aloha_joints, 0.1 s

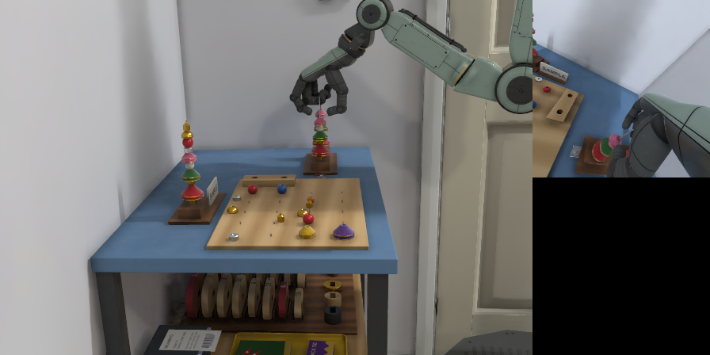R joints 5 -1 126 -3 -87 4, 536 -31 892, 1 0 -100, 98 -18 0, 20, tips 22 29 129, 23 84 130, 7 52 89, -13 49 79. Torso joints 655. Base. Camera 276 1308 1155, 27 -92 -29, -96 -27 -4
[0.088, -0.026, 2.191, -0.051, -1.517, 0.077, 0.17, 0.022, 0.029, 0.129, 0.023, 0.084, 0.130, 0.007, 0.052, 0.089, -0.013, 0.049, 0.079, 0.655, 0.000, 0.000, 0.000]

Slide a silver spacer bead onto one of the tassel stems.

[0.081, 0.027, 2.257, -0.061, -1.636, 0.083, 0.18, 0.022, 0.028, 0.129, 0.023, 0.084, 0.130, 0.007, 0.052, 0.089, -0.013, 0.049, 0.079, 0.655, 0.000, 0.000, 0.000]
